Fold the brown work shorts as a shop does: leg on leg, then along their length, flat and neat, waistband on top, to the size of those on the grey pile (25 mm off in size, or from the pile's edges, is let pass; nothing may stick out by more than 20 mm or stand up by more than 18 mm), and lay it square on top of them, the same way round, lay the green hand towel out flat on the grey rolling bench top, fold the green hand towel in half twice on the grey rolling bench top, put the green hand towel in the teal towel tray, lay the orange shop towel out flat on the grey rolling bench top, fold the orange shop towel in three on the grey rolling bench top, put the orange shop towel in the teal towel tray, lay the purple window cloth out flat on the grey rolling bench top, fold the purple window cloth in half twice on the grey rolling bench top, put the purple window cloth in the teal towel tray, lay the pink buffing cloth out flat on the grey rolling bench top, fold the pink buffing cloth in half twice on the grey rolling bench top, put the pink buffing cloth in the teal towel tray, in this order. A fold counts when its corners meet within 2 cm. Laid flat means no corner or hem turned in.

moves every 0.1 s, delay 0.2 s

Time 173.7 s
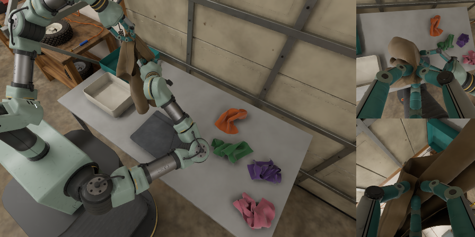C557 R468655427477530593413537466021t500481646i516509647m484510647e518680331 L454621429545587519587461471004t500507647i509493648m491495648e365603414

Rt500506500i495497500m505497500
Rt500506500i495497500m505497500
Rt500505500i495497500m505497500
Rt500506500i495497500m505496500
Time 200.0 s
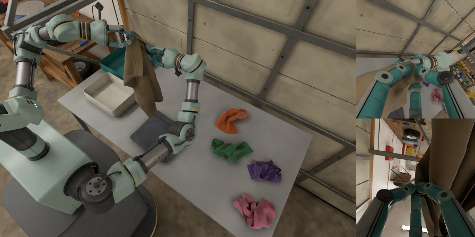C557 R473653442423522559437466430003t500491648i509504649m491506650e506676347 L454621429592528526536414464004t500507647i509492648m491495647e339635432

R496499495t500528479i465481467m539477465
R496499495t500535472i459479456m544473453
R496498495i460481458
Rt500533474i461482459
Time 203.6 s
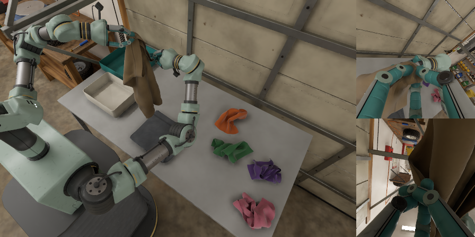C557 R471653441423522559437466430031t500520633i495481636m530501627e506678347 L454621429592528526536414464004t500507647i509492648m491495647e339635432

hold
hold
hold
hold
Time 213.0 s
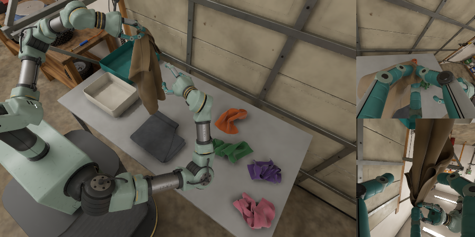C557 R495660408451522584415466460081t500451646i542524646m458524647e523696308 L465625446584546529555425462004t500507647i509492648m491495647e352629431

R514524464500503500500 L519515532504497516500
R514528466500502498500 L519518530504498514500
R515530468500502495500 L519521529503498511500
R515532470501502492500 L518526529502499507500
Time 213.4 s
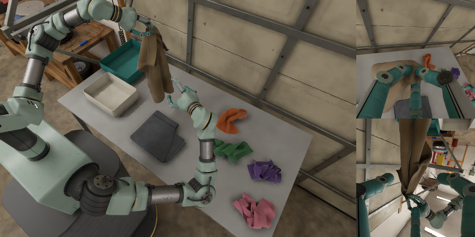C557 R501669396454522586413467463082t500451646i542524646m458524647e523702292 L473632458572560534569439461004t500507647i509492648m491495647e366624428

R513532472502502490500 L516530528501499503500
R510534473502502489500 L513534527
R508535475502502488500 L511536526
R508536477501501488500 L510538524
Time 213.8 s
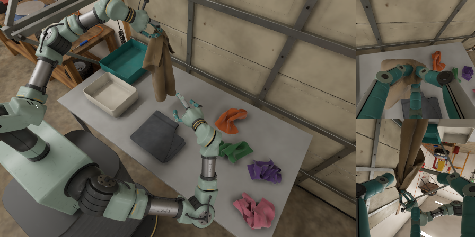C557 R507681385460525588409477465082t500451646i542524646m458524647e521707277 L480643469568565535573444461004t500507647i509492648m491495648e376629428

R509536478501501488500 L510539520
R510537478501501488500 L508539516500499500500
R510538479502502489500e484513474 L506539510499499500500
R508537480501501492500 L503539497496498502500
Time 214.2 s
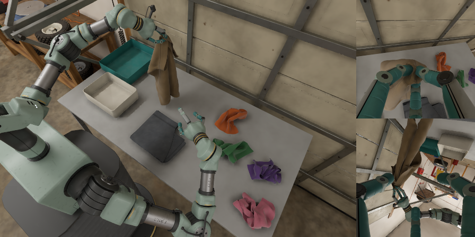C557 R511695377465529589406492466082t500451646i542524646m458524647e517710263 L484658478568564535573444461004t500507647i509492648m491495648e381639430

R505535481 L501539485493496504500
R504531483 L501536474491495505500
R503528485 L503534469492495505500
R504525487 L504530465492496504500
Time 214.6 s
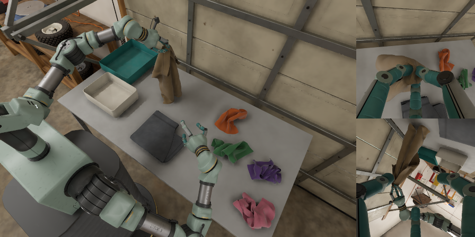C557 R515709370468530590406499467082t500451646i542524646m458524647e511714254 L485673474564570533577444469004t500507647i509492648m491495648e382645431

R504524489 L503529464492496504500t500467474
R503522491 L504526463492497504500
R502521492 L505525461493497504500
R501520492 L505525460493496504500
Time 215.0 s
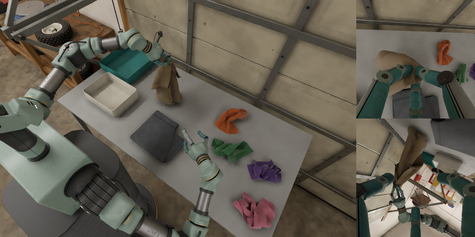C557 R517718366468530590406499467082t500451646i542524646m458524647e507717251 L488684462559576529581446478004t500507647i509493648m491494648e384647431

R502520492 L504525460492496504500
R502519492 L502524460492496504500
R502518492 L501524461492496505500
R502517493 L501524461492495505500
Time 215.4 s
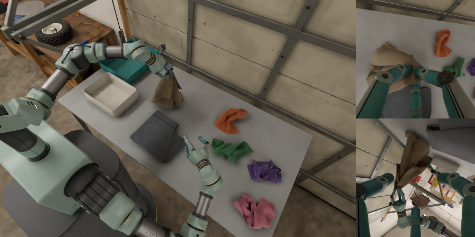C557 R518725364468530590406499467082t500451646i542524646m458524647e504719249 L490693449554580525584448486004t500507647i509493648m491494648e386649430

R502517494 L501523462492495505500
R502516494 L502522461492495505500
R501516494 L502521460492495505500
R501514494 L501520458493495505500
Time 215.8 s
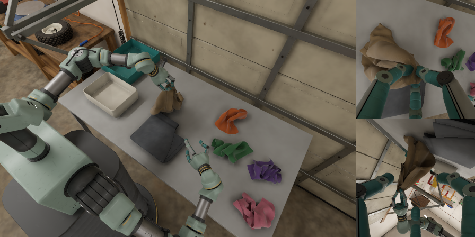C557 R519733361468530590406499467082t500451646i542524646m458524647e501721248 L491703433547586519588452497004t500506647i509493648m491494648e392652428

R501512495 L500519457493495505500
R500510496e495507504 L500517458493496505500
R500508496 L500515462494496504500
R500506498 L500511470495497503500
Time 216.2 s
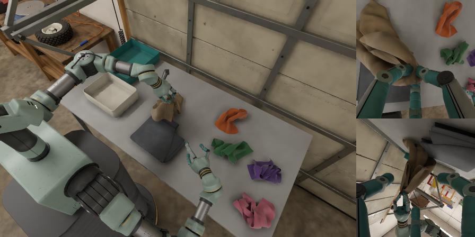C557 R520738359468530590406499467082t500451646i542524646m458524647e500723248 L492711418541590514591458507004t500506647i510493648m491494648e399655424

R500503499 L500508478496497502500
L499503487
hold
hold
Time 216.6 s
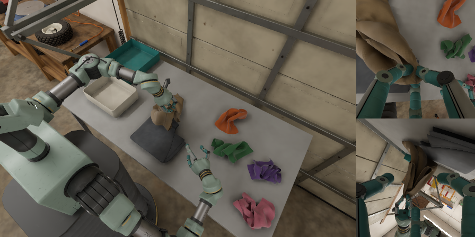C557 R521740359468530590406499467082t500451646i542524646m458524647e499724248 L493715409538592510591461512004t500506647i510493648m491494648e402656423

hold
hold
hold
L499498500
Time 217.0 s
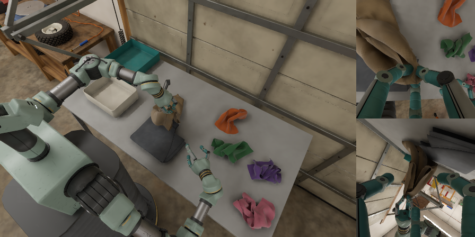C557 R521740359468530590406499467082t500451646i542524646m458524647e499724248 L493715408537592510591461513004t500506647i510493648m491494648e403657422

hold
hold
R498498500
hold
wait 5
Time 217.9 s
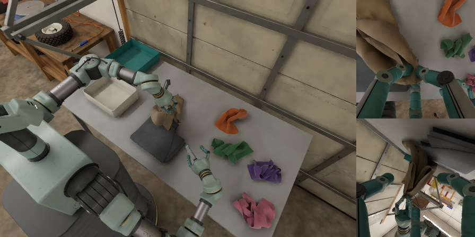C557 R521740359468530590406499467082t500451646i542524646m458524647e499724248 L493715409537592510591462513004t500506647i510493648m491494648e403657422

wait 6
R495500507502499498500t500503500i498499500m502499500
R492502515504498496500t500511500i490495500m509495500
R488505526507496494500t500503500i496498500m504498500
R486507533509494492500t500506500i491495499m509495499
R484510539510493490500t500505500i496498500m504497500
R482512543511493488500t500504499m504498499
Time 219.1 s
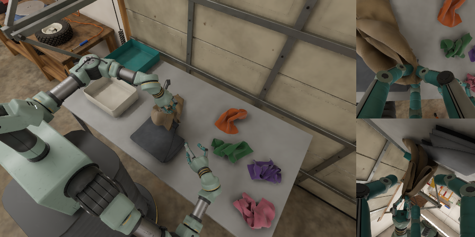C557 R518742365466527590407505464069t500457646i537521647m463521647e498729255 L493715408537592510591461513004t500506647i510493648m491494648e403657422

R481512545512492488500t500502500m501499500
R480511546512492488500t500502500i497498500m503498500
R481510544512492489500t500506499i493495498m507496498
R482509541510494490500t500501500i498499500m502499500
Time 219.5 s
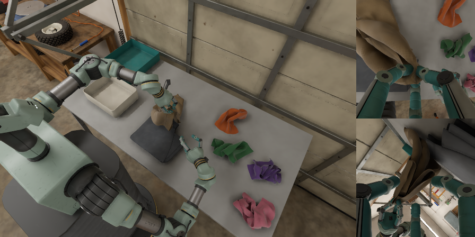C557 R512746381460519590413524457060t500461646i533519647m468519646e496735271 L493715409537592510591462513004t500506647i510493648m491494648e403657422

R486506532508495491500i502501501m497502501
R489504523506496493500t500497501
R493501512
Ri501501500
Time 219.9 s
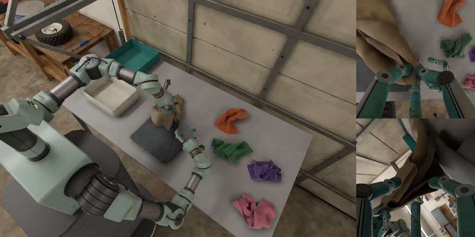C557 R506750395455512588421540454056t500463646i531518647m469518646e494737284 L493716409537592510591462513004t500506647i510493648m491494648e403657422

hold
hold
R500501501
R501503504
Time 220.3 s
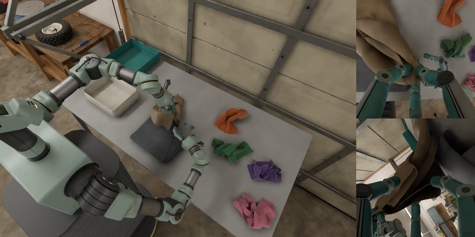C557 R505750397454511588422542454059t500462647i532519647m467519647e494738286 L493715408537592510591462512004t500506647i510493648m491494648e403657422

R501506507
R500507509
R499508511
R499508513
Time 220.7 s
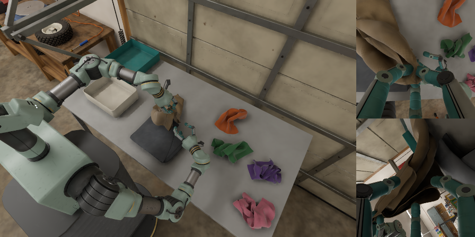C557 R506753399454511588422542454059t500462647i532519647m467519647e494738289 L493715409537592510591461513004t500506647i510493648m491494648e403657422

R498507515
R497505516
R496503517
R495501518
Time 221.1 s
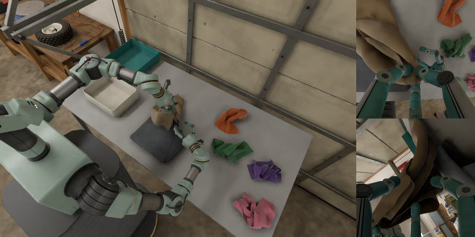C557 R506756405454511588422542454059t500462647i532519647m467519647e493737295 L493715409537592510591462513004t500506647i510493648m491494648e403657422

R494499518
R493499517
R491497517
R492496516
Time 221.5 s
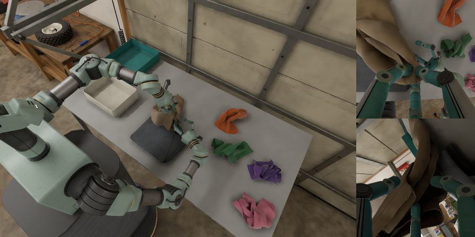C557 R504757411454511588422542454059t500462647i532519647m467519647e492737301 L493715409537592510591462513004t500506647i510493648m491494648e403657422

R492491514
R493488510
R494485505e499499504
R495484500
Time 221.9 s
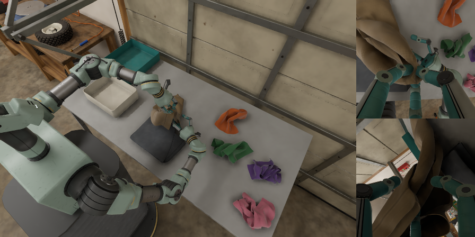C557 R502755417454512588422542454059t500462647i532519647m467519647e492736305 L493715409537592510591462513004t500506647i510493648m491494648e403657422

R496487497
R496490497
R497494498
hold
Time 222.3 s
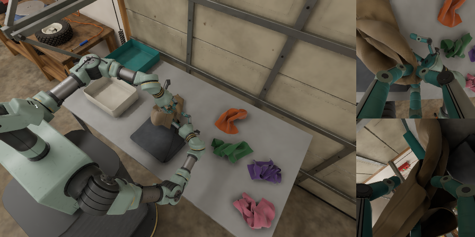C557 R501751417454512588422542454059t500462647i532519647m467519647e492736304 L493715409537592510591462513004t500506647i510493648m491494648e403657422

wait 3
Rt500504500i496497500m504497500
Rt500505500i495497500m505497500
Rt500505500
Rt500505500i495497500m505497500
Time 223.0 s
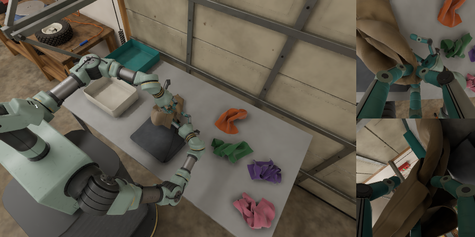C557 R500750417454512588422542454056t500464647i531518647m469518647e492736303 L493715409537592510591462513004t500506647i510493648m491494648e403657422

Rt500505500i495497500m505497500
Rt500505500i495497500m505497500
Rt500505500i495497500m505497500
Rt500505500i495497500m505497500
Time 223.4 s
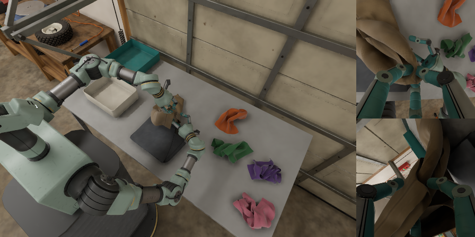C557 R500750417454512588422542454042t500471647i525514647m475514647e492736304 L493715409537592510591462513004t500506647i510493648m491494648e403657422

Rt500505500i495497500m505497500
Rt500505500i495497500m505497500
Rt500505500i495497500m505497500
Rt500505500i495497500m505497500
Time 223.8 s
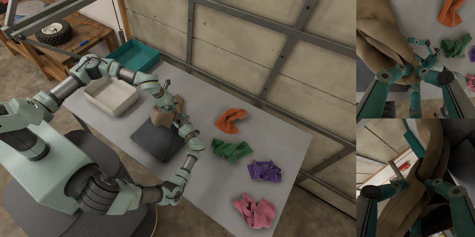C557 R500750417454512588422542454030t500477647i519511647m480511647e492736304 L493715409537592510591461513004t500506647i510493648m491494648e403657422

Rt500505500i495497500m505497500
Rt500505500i495497499m505497499
Rt500505500i495497499m506497499
Rt500505500i495497500m505497500
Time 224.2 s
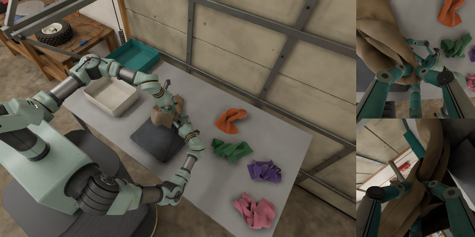C557 R500750417454512588422542454017t500483647i514508647m486508647e492736304 L493715409537592510591462513004t500506647i510493648m491494648e403657422

Rt500505500m504497500
Rt500505500i496497500m505497500
Rt500506499i495497499m505497499
Rt500507499i494497499m506497499
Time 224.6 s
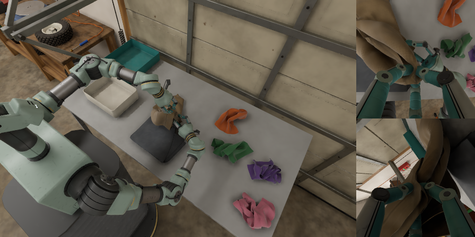C557 R500750417454512588422542454007t500488647i509505647m490506647e492736304 L493715409537592510591462513004t500506647i510493648m491494648e403657422

Rt500503499i493496499m505497499
Rm503498498
Rt500505498m504496498
Rt500509496i493495495m508494495
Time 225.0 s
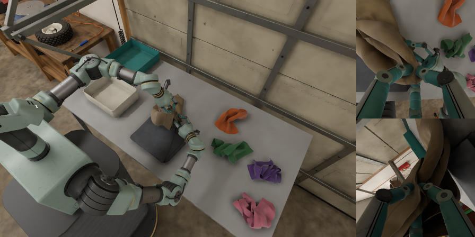C557 R500750417454512588422542454004t500488649i507505649m492506649e492736304 L493716409537592510591462513004t500506647i510493648m491494648e403657422

Rt500512495i489493492m512492493
Rt500513494i488492491m514491492
Rm513491492
hold
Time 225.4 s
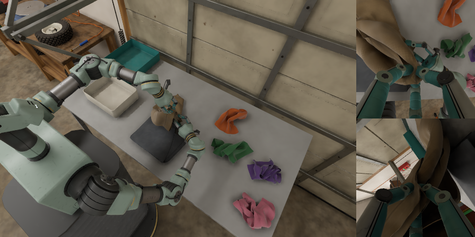C557 R500750417454512588422542454003t500489648i506505648m493506648e492736304 L493715409537592510591462513004t500506647i510493648m491494648e403657422

hold
hold
hold
hold
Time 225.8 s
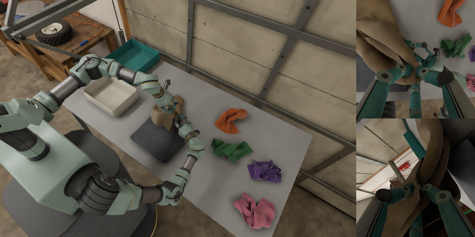C557 R500750417454512588422542454002t500489648i506505648m493506648e492736304 L493716409537592510591462513004t500506647i510493648m491494648e403657422

hold
hold
hold
hold
hold
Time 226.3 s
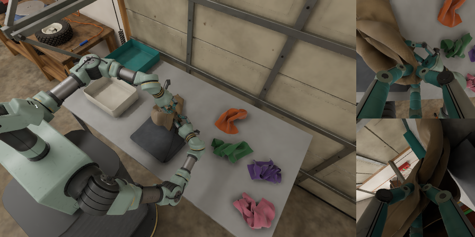C557 R500750417454512588422542454002t500489648i506505648m493506648e492736304 L493716409537592510591462513004t500506647i510493648m491494648e403657422

hold
hold
hold
hold
hold
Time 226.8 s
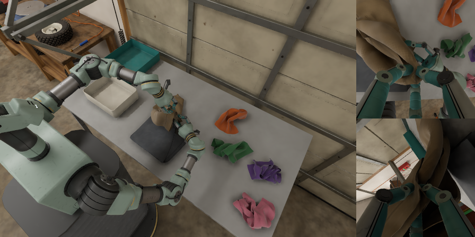C557 R500750417454512588422542454002t500489648i506505648m493506648e492736304 L493716409537592510591462513004t500506647i510493648m491494648e403657422

hold
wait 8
R500496499
R501495499t500516492i484489489m516488489
Rt500517491i482488487m518487487
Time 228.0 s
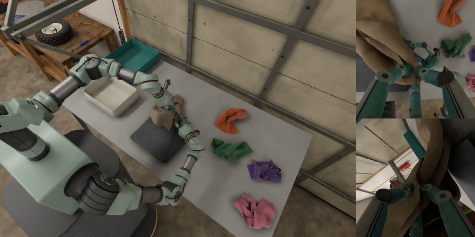C557 R500750417454512588422542454002t500489648i506505648m493506648e492736303 L493716409537592510591462513004t500506647i510493648m491494648e403657422

R499496500
Rm518487487
Rt500517491
hold
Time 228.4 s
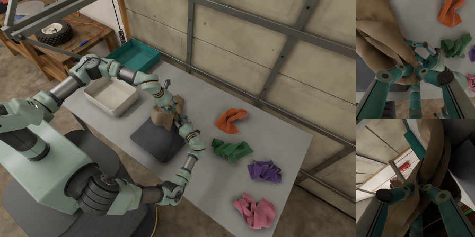C557 R501749417454512588422542454001t500490648i506505648m494506648e492736303 L493715409537592510591462513004t500506647i510493648m491494648e403657422

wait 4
R499495499499501497500 L495496500500501500500
R499490499498501494500 L491494500500502500500
R498483498498501489500 L486492500500504500500
R497479498498502486500 L482491500500505500500
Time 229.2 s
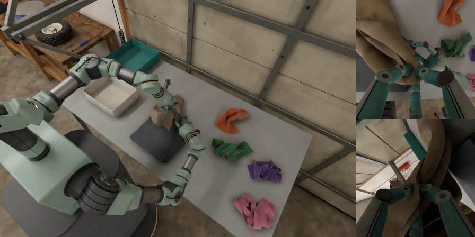C557 R501748417455514588423544454001t500490648i505505648m494506648e493736302 L492715409537592510592462512004t500506647i510493648m491494648e402656423

R497474499498502484500 L478489500500506500500
R497471499497502482500e514490494 L476487501500507500500
R498468498497502481500 L476486501500507500500
R498467497497503481500 L477487503500507500500
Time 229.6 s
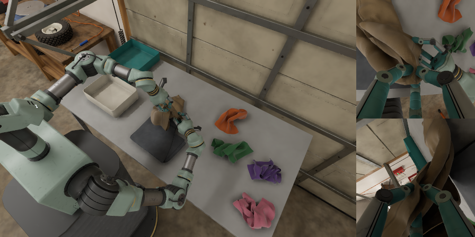C557 R501742416460523589430555454001t500490648i505505648m494506647e496734299 L486712409538592508592461506004t500506647i509493648m491494648e397655425

R498466497497503481500 L477488505500507500500
R497465497497502481500 L478489506500507500500
R496466498497501481500 L479489508499507501500
R494467498496501481500 L481488508499508501500
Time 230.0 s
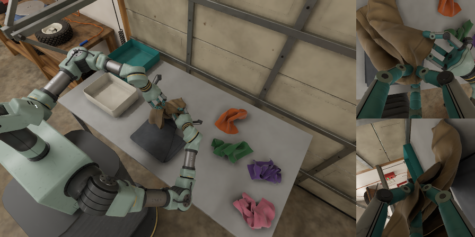C557 R501729415471536589445570454001t500490648i505505648m494506647e505727297 L478708410539592504592461496004t500506647i509493648m491494648e387652430

R492467499496501481500 L482489509499508500500
R491466498496502481500 L482489508500508500500
R489465497496502481500 L481489509500507500500
R487464496496502481500 L481487509500507500500
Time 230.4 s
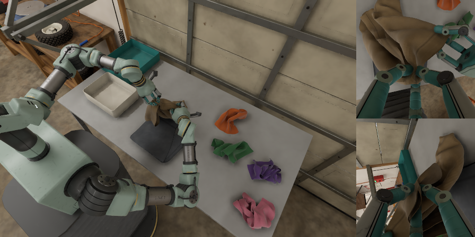C557 R499718415482546587462579451001t500490648i505505648m494505647e511719299 L471704413539592499591461488004t500506647i509493648m491494648e380650432

R485463497496501481500 L482488509500507500500
R484463499496501482500 L482488509500507500500
R484465500496501483500 L483490509500507500500
R484468500496501484500e511463526 L485490508500506500500
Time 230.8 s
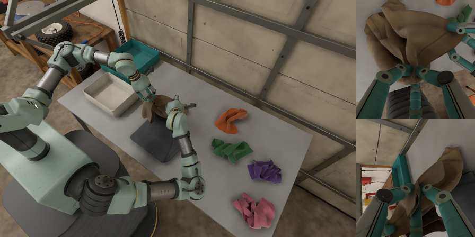C557 R495705414496552585481583448001t500490648i505505648m494505647e517708306 L465701417539592496590461480004t500507647i509493648m491494648e373649434

R486474499497501487500i482487487e513459519 L488492506500505500500
R489482498498501490500e514458510 L490494504500504501500
R494491497
hold
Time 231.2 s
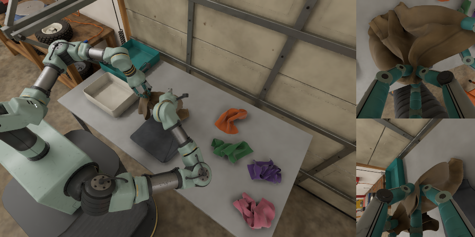C557 R491696414507555583495583445001t500490648i505505648m494505647e522694313 L461698420538592493588461474004t500507647i509492648m491495648e368648435

R499498498 L499498498
hold
hold
hold
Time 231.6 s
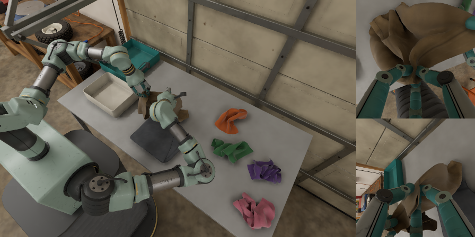C557 R490695414508555583496583445001t500490648i505505648m494505647e523691313 L460698420538592493588462473004t500507647i509492648m491495648e368647435

hold
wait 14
L499499499501500499500
Lt500476482i467521469m534519469
Lt500504496i494506491m507504491
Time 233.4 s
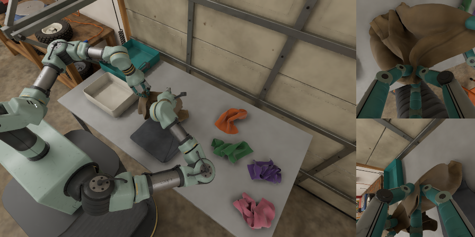C557 R490695414508555583496583445001t500490648i505505648m494505647e523691313 L460698420538592493588462473004t500507647i509492648m491495648e368647435

Lt500532500i525488499m475486499
Lt500537501i534482499m467480499
Lt500540501i537479500m463477500
Lt500519499i520489499m480488499
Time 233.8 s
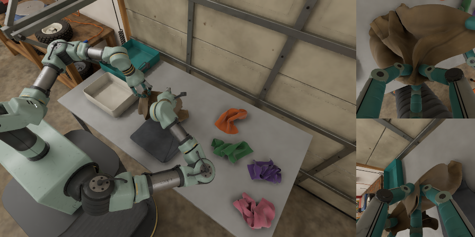C557 R490695414508555583496583445001t500490648i505505648m494505647e523691313 L460698420539592494588461473044t500532647i525485647m475486647e368647435

Lt500506500i506497500m494496500
Li499501500m502501500
Li498501501
Lt500499500m502501500
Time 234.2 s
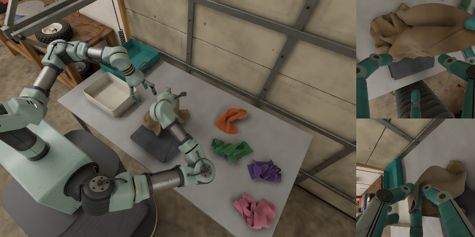C557 R490695414508555583496583445001t500490648i505505648m494506647e523691313 L460698420538592494588461473085t500550647i544475646m456475646e368647435

hold
Li499500500
hold
hold
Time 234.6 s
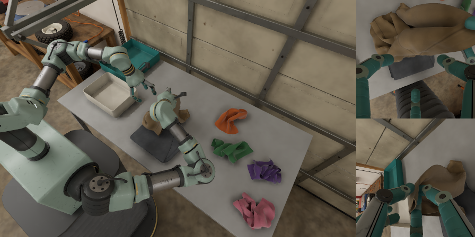C557 R490695414508555583496583445001t500490648i505505648m494506647e523691313 L460698420538592494588461473082t500549647i543475647m458476646e368647435

R498497499 L496494500
R498495499 L492489501
R497492499 L488480503
R495490499 L484474505
